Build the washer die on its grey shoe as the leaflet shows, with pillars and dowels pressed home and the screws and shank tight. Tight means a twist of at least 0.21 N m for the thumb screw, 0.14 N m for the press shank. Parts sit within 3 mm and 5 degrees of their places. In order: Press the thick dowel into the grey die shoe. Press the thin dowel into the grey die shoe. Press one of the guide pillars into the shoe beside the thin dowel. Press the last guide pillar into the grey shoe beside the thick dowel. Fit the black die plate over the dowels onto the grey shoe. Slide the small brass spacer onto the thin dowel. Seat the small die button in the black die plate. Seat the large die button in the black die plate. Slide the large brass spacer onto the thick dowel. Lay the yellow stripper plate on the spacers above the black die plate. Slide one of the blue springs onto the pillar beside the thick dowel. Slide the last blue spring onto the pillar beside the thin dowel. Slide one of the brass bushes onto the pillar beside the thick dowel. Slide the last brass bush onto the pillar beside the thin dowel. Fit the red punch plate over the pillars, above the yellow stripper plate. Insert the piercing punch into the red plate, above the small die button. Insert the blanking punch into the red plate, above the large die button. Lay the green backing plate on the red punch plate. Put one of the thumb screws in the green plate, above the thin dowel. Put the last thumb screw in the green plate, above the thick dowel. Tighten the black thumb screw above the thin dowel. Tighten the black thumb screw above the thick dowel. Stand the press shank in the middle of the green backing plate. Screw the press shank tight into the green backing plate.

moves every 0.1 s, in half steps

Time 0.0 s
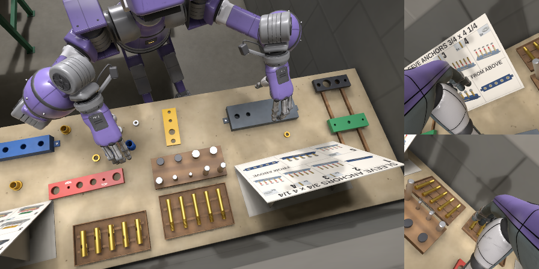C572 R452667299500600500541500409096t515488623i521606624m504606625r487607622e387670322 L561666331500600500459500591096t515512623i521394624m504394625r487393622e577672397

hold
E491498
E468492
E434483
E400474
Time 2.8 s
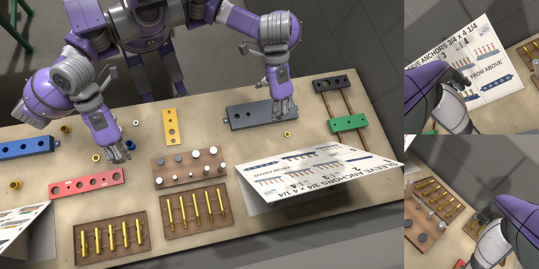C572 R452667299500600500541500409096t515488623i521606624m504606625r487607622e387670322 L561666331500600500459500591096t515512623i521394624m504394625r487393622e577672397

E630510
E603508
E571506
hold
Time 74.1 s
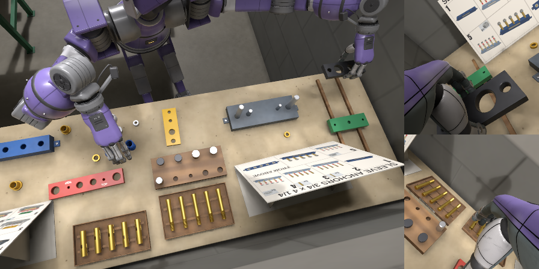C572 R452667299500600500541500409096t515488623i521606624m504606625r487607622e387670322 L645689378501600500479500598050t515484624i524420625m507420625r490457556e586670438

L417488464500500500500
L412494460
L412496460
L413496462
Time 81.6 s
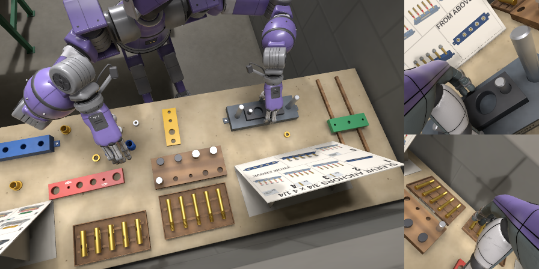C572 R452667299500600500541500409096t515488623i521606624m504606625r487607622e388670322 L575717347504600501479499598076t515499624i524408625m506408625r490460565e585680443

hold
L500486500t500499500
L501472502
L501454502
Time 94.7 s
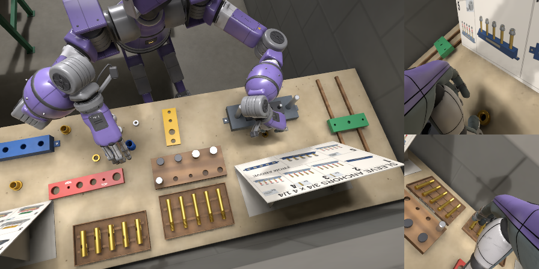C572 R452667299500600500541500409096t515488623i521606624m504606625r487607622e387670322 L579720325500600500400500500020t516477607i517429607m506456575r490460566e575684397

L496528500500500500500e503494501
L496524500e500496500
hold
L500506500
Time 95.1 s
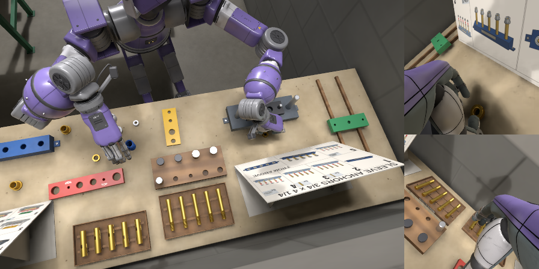C572 R452666299500600500541500409096t515488623i521606624m504606625r487607622e387669322 L578725325500600500400500500020t516477607i517429607m506456575r490460566e576683397

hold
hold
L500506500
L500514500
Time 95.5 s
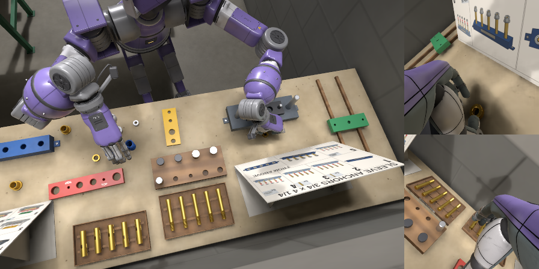C572 R452667299500600500541500409096t515488623i521606624m504606625r487607622e387670322 L578725325500600500400500500020t516477607i517429607m506456575r490460566e576683397

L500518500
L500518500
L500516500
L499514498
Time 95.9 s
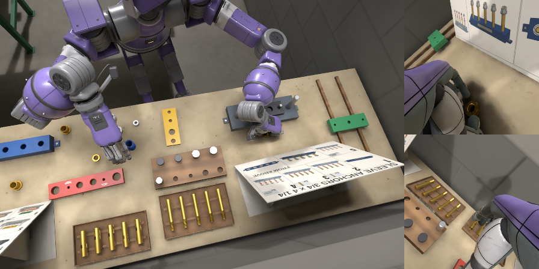C572 R452667299500600500541500409096t515488623i521606624m504606625r487607622e387670322 L578729325500600500400500500020t516477607i517429607m506456575r490460566e575685397

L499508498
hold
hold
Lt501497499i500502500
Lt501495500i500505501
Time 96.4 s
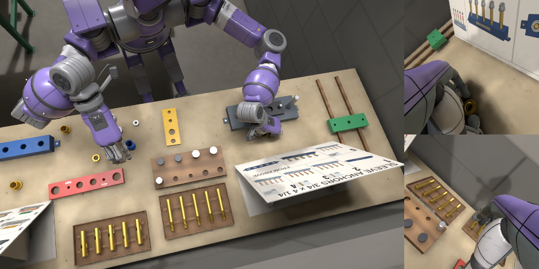C572 R452667300500600500541500409096t515488623i521606624m504606625r487607622e387670322 L578730325500600500400500500018t517476606i517430607m506456575r490460566e575685397

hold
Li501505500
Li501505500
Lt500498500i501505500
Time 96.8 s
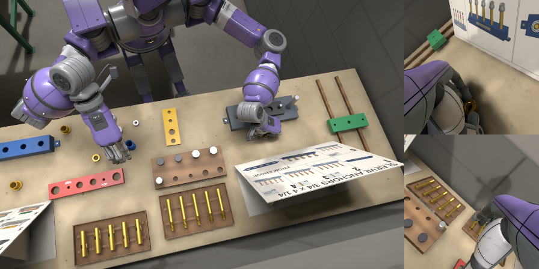C572 R452667299500600500541500409096t515488623i521606624m504606625r487607622e387670322 L578730325500600500400500500011t517472607i518436608m506456574r490460566e575685397

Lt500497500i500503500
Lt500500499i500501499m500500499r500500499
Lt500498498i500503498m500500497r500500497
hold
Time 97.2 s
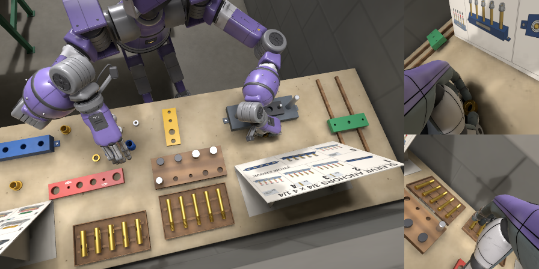C572 R452667299500600500541500409096t515488623i521606624m504606625r487607622e387670322 L578730325500600500400500500010t517472606i518437608m506456572r490460564e575685397

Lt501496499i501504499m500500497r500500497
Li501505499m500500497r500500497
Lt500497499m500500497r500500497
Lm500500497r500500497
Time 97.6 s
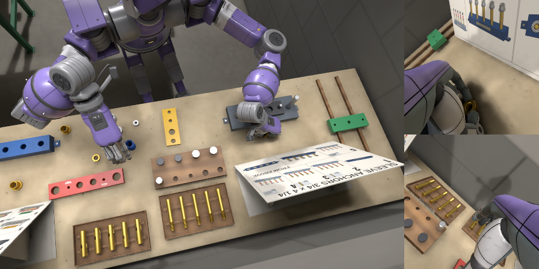C572 R452667300500600500541500409096t515488623i521606624m504606625r487607622e387670322 L578730325500600500400500500010t518471607i518437608m506456569r490460561e575685397

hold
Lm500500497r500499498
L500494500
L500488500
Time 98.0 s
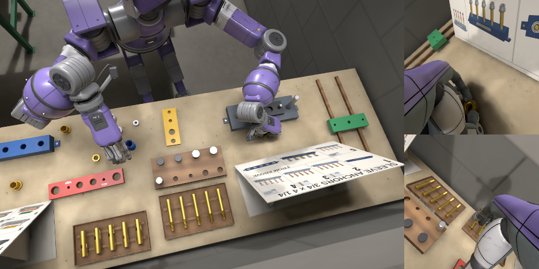C572 R452667299500600500541500409096t515488623i521606624m504606625r487607622e387670322 L578729325500600500400500500010t518471607i518437608m506456566r490459558e575685397

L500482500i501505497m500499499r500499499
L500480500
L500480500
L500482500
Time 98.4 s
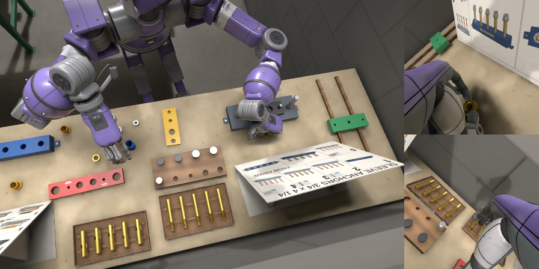C572 R452667300500600500541500409096t515488623i521606624m504606625r487607622e387670322 L578726325500600500400500500010t518471607i518437608m506455565r490458558e575684397

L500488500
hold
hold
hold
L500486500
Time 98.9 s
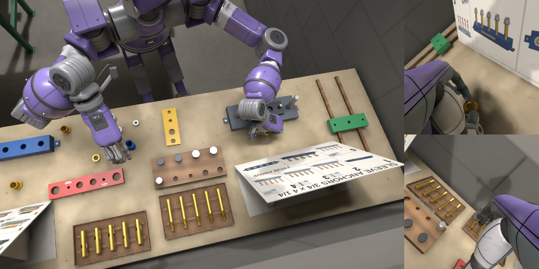C572 R452667299500600500541500409096t515488623i521606624m504606625r487607622e387670322 L578724325500600500400500500010t518471607i518437608m506455565r490458558e575683397

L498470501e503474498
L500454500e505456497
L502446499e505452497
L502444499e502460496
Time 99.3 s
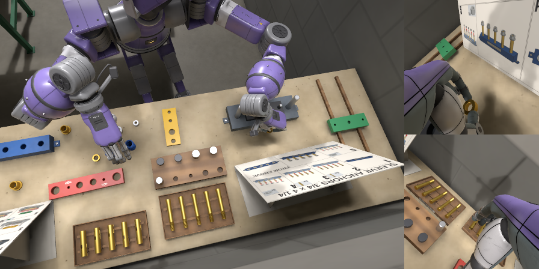C572 R452667300500600500541500409096t515488623i521606624m504606625r487607622e388670322 L578715325500600500400500500010t518471607i518437608m506455565r490458558e576676396

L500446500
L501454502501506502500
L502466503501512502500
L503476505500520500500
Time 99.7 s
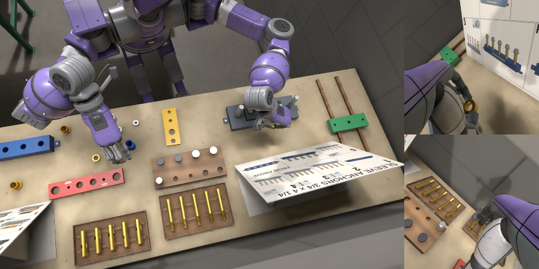C572 R452667299500600500541500409096t515488623i521606624m504606625r487607622e388670322 L578706325500600500400500506010t518471607i518437608m506455565r490458558e577671397

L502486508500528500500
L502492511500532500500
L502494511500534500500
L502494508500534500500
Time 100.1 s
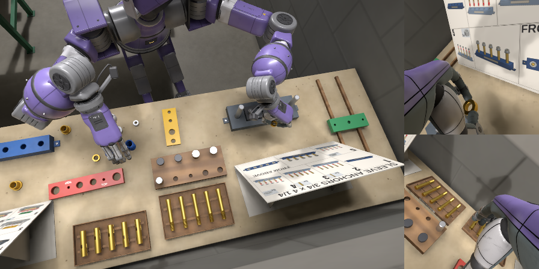C572 R452667299500600500541500409096t515488623i521606624m504606625r487607622e388670322 L579704327500600500404500528010t518471607i518437608m506455565r490458558e580671403

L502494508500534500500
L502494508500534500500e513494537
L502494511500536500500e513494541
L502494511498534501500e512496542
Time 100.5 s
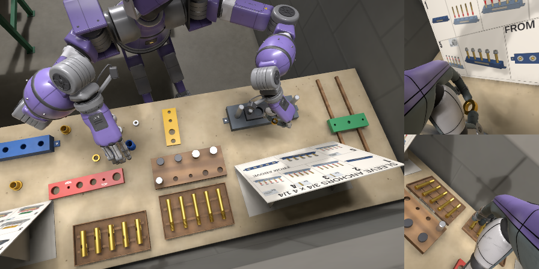C572 R452667299500600500541500409096t515488623i521606624m504606625r487607622e388670322 L579703329501600500414500551010t518471607i518437608m506455565r490458558e582670410

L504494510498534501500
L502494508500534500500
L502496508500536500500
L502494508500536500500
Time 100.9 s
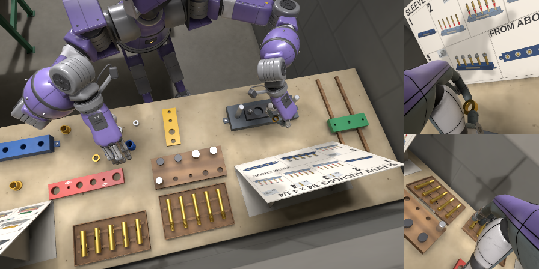C572 R452667299500600500541500409096t515488623i521606624m504606625r487607622e387670322 L580702331501600500429500571010t518471607i518437608m506455565r490458558e584670418

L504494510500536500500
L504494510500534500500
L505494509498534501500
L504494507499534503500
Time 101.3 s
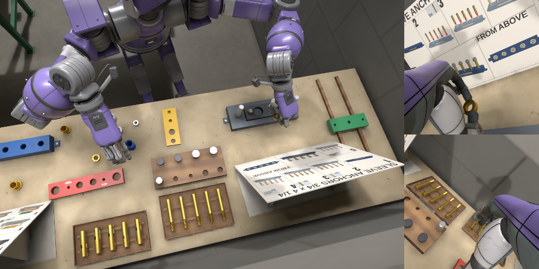C572 R452667299500600500541500409096t515488623i521606624m504606625r487607622e387670322 L580701332501600500446501584010t518471607i518437608m506455565r490458558e585670424

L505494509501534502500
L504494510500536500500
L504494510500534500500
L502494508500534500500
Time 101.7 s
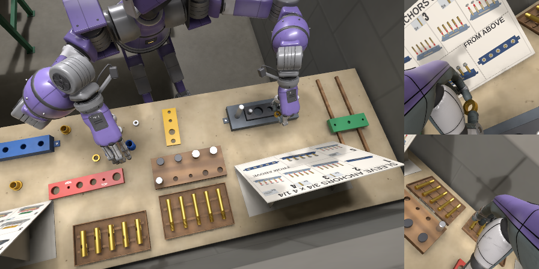C572 R452667300500600500541500409096t515488623i521606624m504606625r487607622e387670322 L581700334500600500471500596010t518471607i518437608m506455565r490458558e586670429

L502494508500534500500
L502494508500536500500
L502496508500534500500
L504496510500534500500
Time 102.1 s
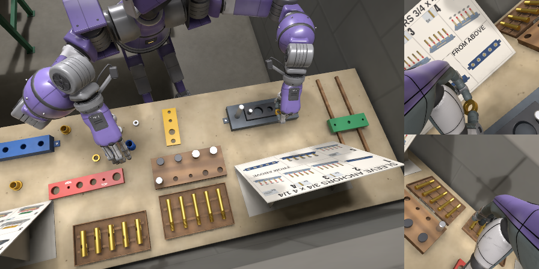C572 R452667300500600500541500409096t515488623i521606624m504606625r487607622e387670322 L581699336501600500496500600010t518471607i518437608m506455565r490458558e586671431

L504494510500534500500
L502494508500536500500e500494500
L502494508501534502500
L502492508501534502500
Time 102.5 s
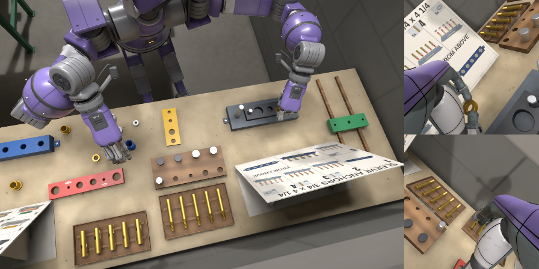C572 R452667300500600500541500409096t515488623i521606624m504606625r487607622e387669322 L582697337500600500518500598010t518471607i518437608m506455565r490458558e586670431

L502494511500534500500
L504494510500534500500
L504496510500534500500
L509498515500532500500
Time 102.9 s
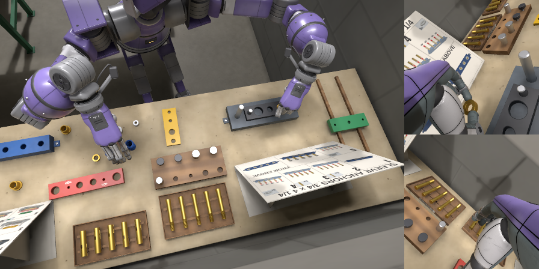C572 R452667299500600500541500409096t515488623i521606624m504606625r487607622e387669322 L583696339500600499544500590010t518471607i518437608m506455565r490458558e586671429

L518504526500526500500
L531514540500516500500
L541522548
L534524540
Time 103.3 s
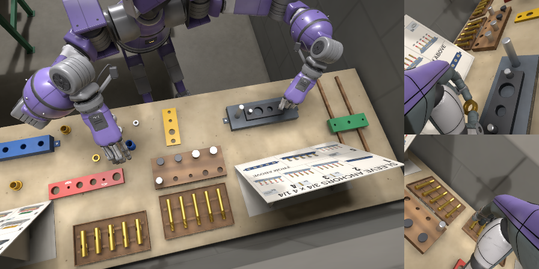C572 R452667300500600500541500409096t515488623i521606624m504606625r487607622e387669322 L589699348500600499553501585010t518471607i518437608m506455565r490458558e586671433

L520524525
L507526512
L503530505
L499532503
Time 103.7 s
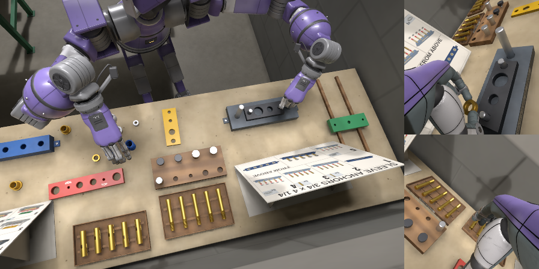C572 R452667299500600500541500409096t515488623i521606624m504606625r487607622e387669322 L591704350500600499553500585010t518471607i518437608m506455565r490458558e586673437

L498534501
L498532501
L500526500
L501514502
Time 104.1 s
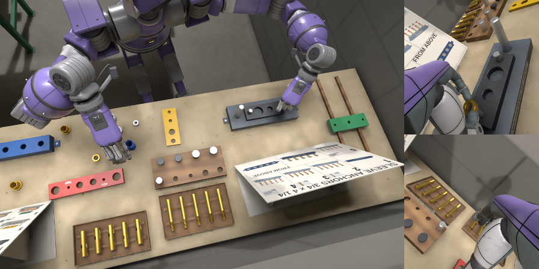C572 R452667299500600500541500409096t515488623i521606624m504606625r487607622e387669322 L591711350500600500553500585010t518471607i518437608m506455565r490458558e585674439

hold
L500500500
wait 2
L499504498
L498508497
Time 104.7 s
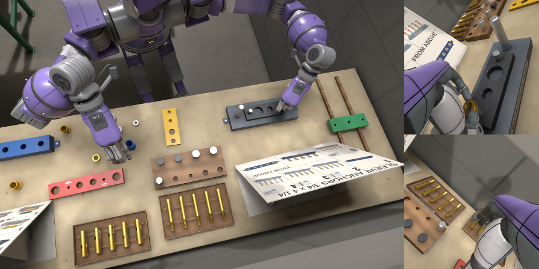C572 R452667299500600500541500409096t515488623i521606624m504606625r487607622e387669322 L591711350500600499553500585010t518471607i518437608m506455565r490458558e585674439

hold
L499502498
hold
hold
L500502500
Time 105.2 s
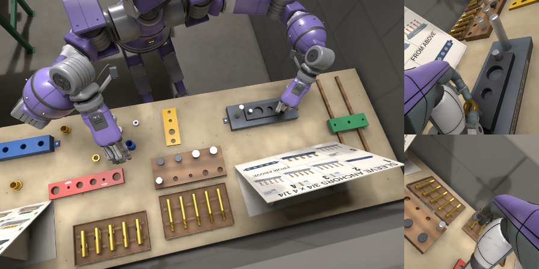C572 R452667300500600500541500409096t515488623i521606624m504606625r487607622e387669322 L590712350500600500553500585010t518471607i518437608m506455565r490458558e585675438

L500504500
L502508499
L502510499
L500510500
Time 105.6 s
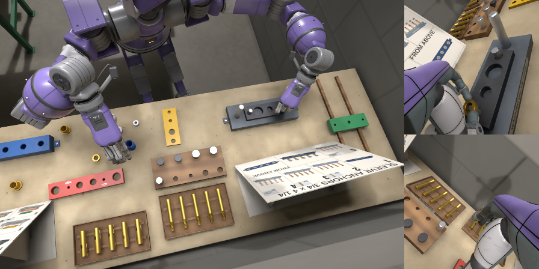C572 R452667299500600500541500409096t515488623i521606624m504606625r487607622e387669322 L591714350500600500552500585010t518471607i518437608m506455565r490458558e585675438

L500510500
L500510500
L500510500
L500510500
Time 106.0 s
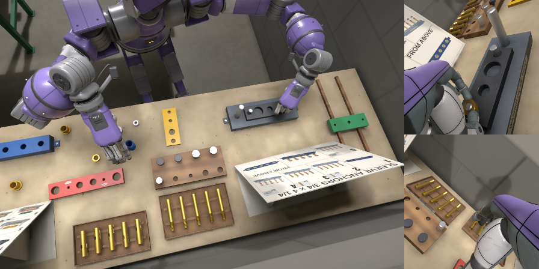C572 R452667299500600500541500409096t515488623i521606624m504606625r487607622e387669322 L590716350500600500553500585010t518471607i518437608m506455565r490458558e585675439

L500510500
hold
L500502500
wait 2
L500504500
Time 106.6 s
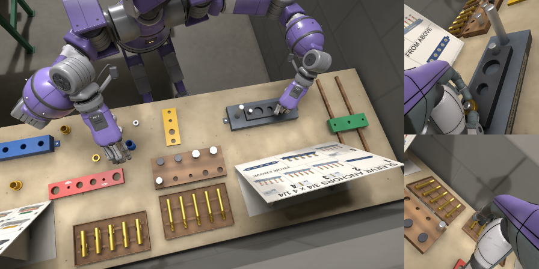C572 R452667299500600500541500409096t515488623i521606624m504606625r487607622e387669322 L590717350500600499553500585010t518471607i518437608m506455565r490458558e585676439

L501510502
hold
hold
hold
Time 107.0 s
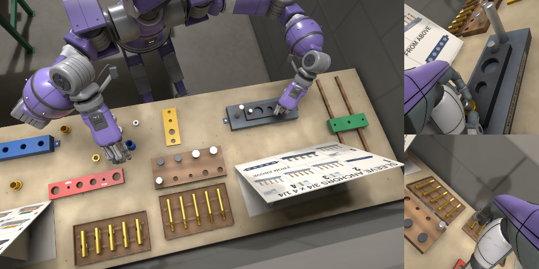C572 R452667299500600500541500409096t515488623i521606624m504606625r487607622e387669322 L591718350500600499553500585010t518471607i518437608m506455565r490458558e585676439

L500498500t499499499i500504498
Li500501500
L500496500t500501500i500499500
Lt500502500i500499500
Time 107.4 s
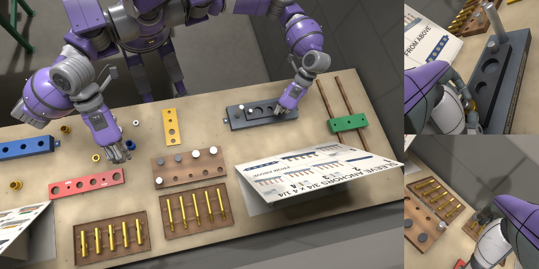C572 R452667300500600500541500409096t515488623i521606624m504606625r487607622e387669322 L590718350500600500553500585011t517471607i518436608m506455565r490458558e585676439

Lt500503500i500498499
Lt500503500i500497500
Lt500505500i500494500m500500501r500500501
Lt499505500i499494500m500501505r500501504
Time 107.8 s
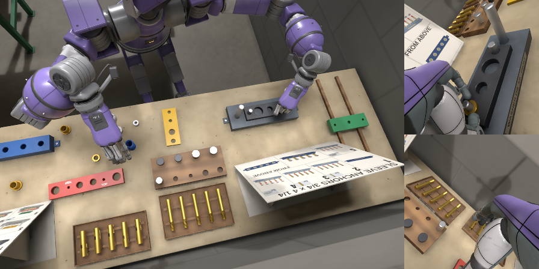C572 R452667300500600500541500409096t515488623i521606624m504606625r487607622e387669322 L591718350500600500553500585017t518475607i518432608m506455565r490458558e585676439

Lm500500506r500501505
Lm500500506r500501505
Lm500500504r500501504
Lm500501503r500501503
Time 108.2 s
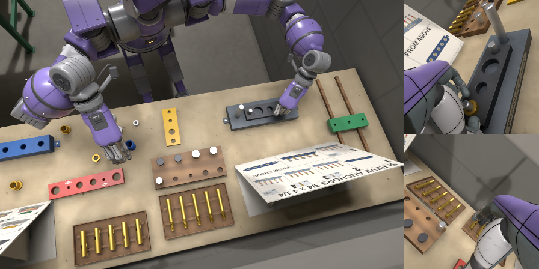C572 R452667299500600500541500409096t515488623i521606624m504606625r487607622e387669322 L591718350500600500553500585022t517479607i517428608m506456572r490459564e585676439

hold
hold
L500488500e502490499
L500472500
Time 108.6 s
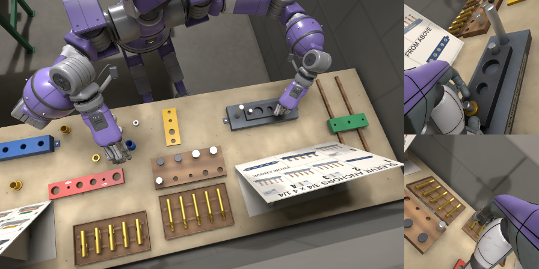C572 R452667299500600500541500409096t515488623i521606624m504606625r487607622e387670322 L591716350500600500553500585022t517479606i517428608m506457574r490460566e585675439

L501456502
L500448500
L493446500
L483446496
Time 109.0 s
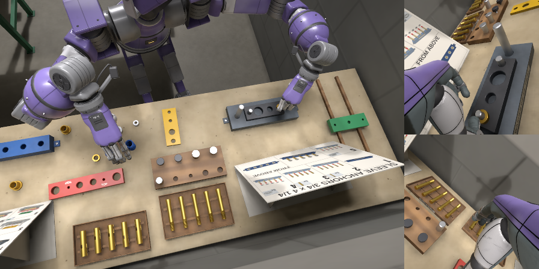C572 R452667299500600500541500409096t515488623i521606624m504606625r487607622e388670322 L590706350500600499552500585022t517479606i517428608m506457574r490460566e586673438

L465440493
L450438491500502500500
L435446490500504500500
L426458494500504500500
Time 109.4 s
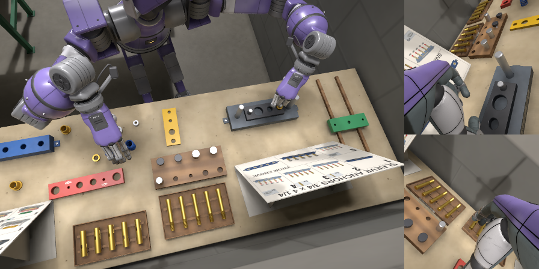C572 R452667299500600500541500409096t515488623i521606624m504606625r487607622e388670322 L579694348500600499554500584022t517479606i517428608m506457574r490460566e586671436

L419468498501506502500
L414474501501506502500e500488493
L421478501500506500500e500486493
L431480502500506500500
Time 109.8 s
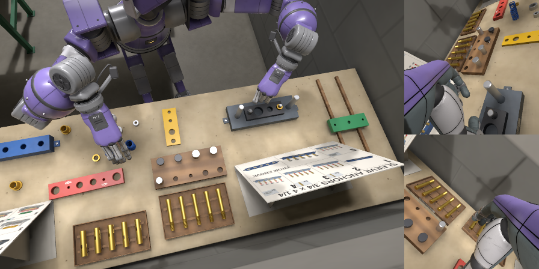C572 R452667299500600500541500409096t515488623i521606624m504606625r487607622e388670322 L562689348501600500557500582022t517479606i517428608m506457574r490460566e586668434

L449486501
L465490500
hold
L496498500
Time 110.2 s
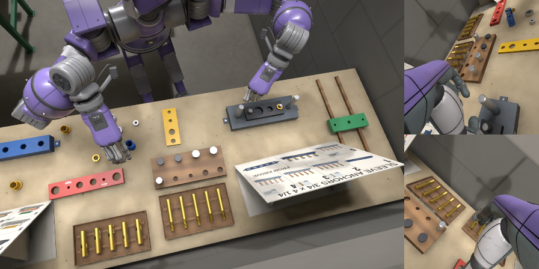C572 R452667299500600500541500409096t515488623i521606624m504606625r487607622e388670322 L556687348501600500558500582022t517479606i517428608m506457574r490460566e586668433

L500500500500502500500
hold
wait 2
Lt501502504i500496506m500500505
Lt501510513i501486515m499498521
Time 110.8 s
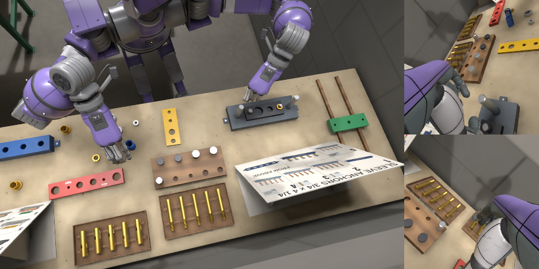C572 R452667300500600500541500409096t515488623i521606624m504606625r487607622e388670322 L556687348501600500559500581022t517479607i517428608m506457574r490460566e586668432

Lt501522517i502474516m499478542
Lt500528511i506477509m500445543
Lt500522503i506484501m501447527
Lt498511499i504493499m501464508
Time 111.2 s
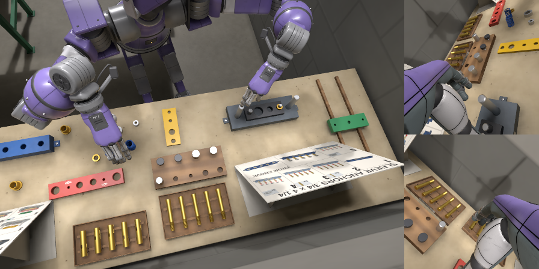C572 R452667299500600500541500409096t515488623i521606624m504606625r487607622e388670322 L556687348501600500559500581089t518508624i522397625m506410626r490460566e586668432

Lt498504499m501483500
hold
Lt499501500
Lt499498501i500502501m500502500
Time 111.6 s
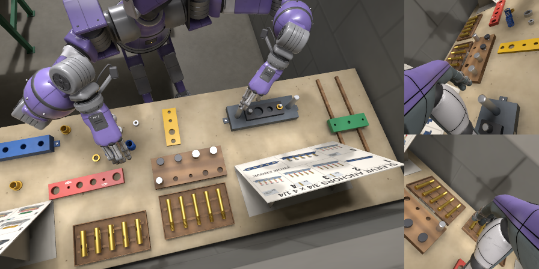C572 R452667299500600500541500409096t515488623i521606624m504606625r487607622e388670322 L556687348501600500559500581096t515512623i523394624m506394626r490460566e586668432

L491500501t500499501i500501501m500502500
L478500499t500496501m500500499
L460500496t500499500i500502500
L441502496500502500500t500495502i500503501m500503500
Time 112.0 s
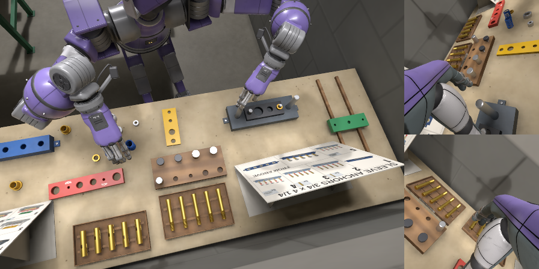C572 R452667300500600500541500409096t515488623i521606624m504606625r487607622e388670322 L553687348501600500559500581096t515510624i523397625m506395625r490460566e586668431

L426502494t500497501i501501500
L413504492t500495500i501501499m500506500
L409504493498502501500t500492500i500506499m500510500e496492458
L406502492t500497500i500505499m500505500e494490452
